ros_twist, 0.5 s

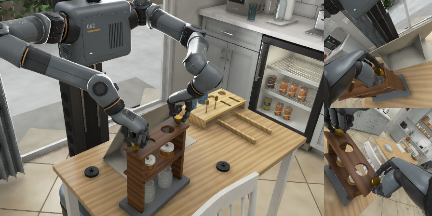R 593 -201 309, -1 -1 -100, 85 53 -1, 13, tips 17 25 123, 25 64 125, 6 45 64, -14 43 56. L 557 28 303, 3 -1 -100, 93 38 2, 10, tips 18 -30 123, 25 -69 125, 6 -45 64, -14 -42 57. Base. Camera 1259 -703 937, -64 58 -51, 66 75 3

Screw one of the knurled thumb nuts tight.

right_twist: {linear: {x: 0.000, y: 0.000, z: 0.000}, angular: {x: 0.00, y: 0.00, z: 0.00}}
right_gripper: {position: 0.000}
right_thumb: {thumb_x: 0.000, thumb_y: 0.000, thumb_z: 0.000}
right_index: {index_x: 0.000, index_y: 0.000, index_z: 0.000}
right_middle: {middle_x: 0.000, middle_y: 0.000, middle_z: 0.000}
right_ring: {ring_x: 0.000, ring_y: 0.000, ring_z: 0.000}
left_twist: {linear: {x: 0.001, y: 0.001, z: 0.000}, angular: {x: 0.01, y: 0.00, z: -0.40}}
left_gripper: {position: 0.000}
left_thumb: {thumb_x: -0.001, thumb_y: -0.007, thumb_z: -0.003}
left_index: {index_x: 0.000, index_y: 0.009, index_z: -0.002}
left_middle: {middle_x: 0.000, middle_y: 0.000, middle_z: -0.002}
left_ring: {ring_x: 0.000, ring_y: 0.000, ring_z: 0.000}
cmd_vel: {linear: {x: 0.000, y: 0.000}, angular: {z: 0.000}}
